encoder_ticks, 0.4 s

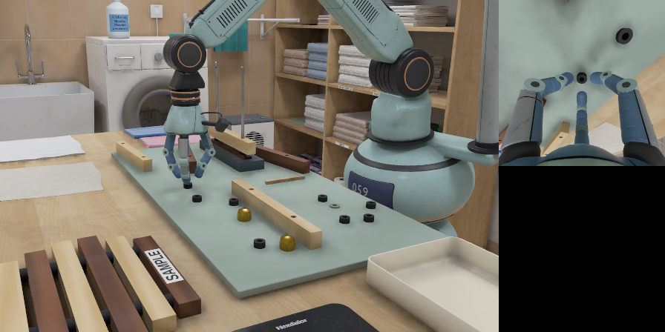R joints 12 34 90 2 49 -6, 526 -112 48, 0 0 -100, 99 -13 0, 31, tips 0 -23 147, 20 12 147, -20 12 146. Torso joints 280. Base. Camera 1039 795 363, -58 -77 -28, -80 60 1
2182,2438,3069,2074,2600,1981,31,0,-23,147,20,12,147,-20,12,146,280,0,0,2048

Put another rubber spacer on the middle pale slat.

2183,2460,3072,2075,2575,1979,31,0,-24,147,21,12,147,-20,12,147,280,0,0,2048
